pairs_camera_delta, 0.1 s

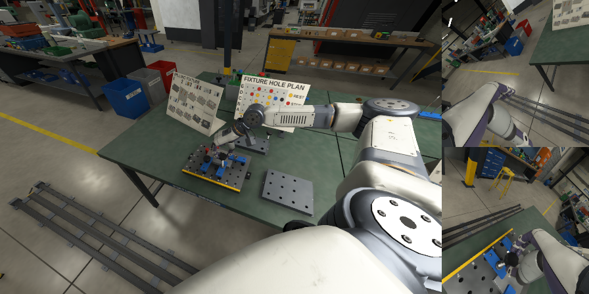R 7 34 633, -1 69 73, -100 -4 2, 27, tips 16 25 124, 23 67 126, 6 67 125, -10 43 56, -22 42 51. L -579 176 220, 0 69 73, 47 64 -61, 96, tips 15 12 123, 21 -106 124, 4 -106 125, -13 -107 122, -28 -104 102. Base. Head -28 47. Camera 1496, 0 -69 -73

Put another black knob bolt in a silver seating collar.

R: position x=+2 y=+3 z=+3 rotation rx=-0.2 ry=-0.2 rz=+0.2 grip=-15 thumb thumb_x=+2 thumb_y=+22 thumb_z=-7 index index_x=-1 index_y=-13 index_z=-4 middle middle_x=+0 middle_y=-11 middle_z=-4 ring ring_x=+0 ring_y=+0 ring_z=+0 little little_x=+0 little_y=+0 little_z=+0 | L: position x=+0 y=+0 z=+0 | base forward=+0 left=+0 turn_left=+0.0
